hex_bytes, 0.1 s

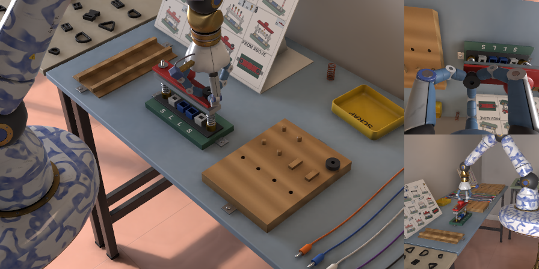R -24 874 1082, 0 100 1, -27 -1 96, 23, tips 0 -19 131, 18 8 132, -17 10 132. Base. Camera 988, -3 67 74, 100 5 0

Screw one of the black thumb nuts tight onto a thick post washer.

8008008007FC80AA6FF20800800800800800800800800800800800800
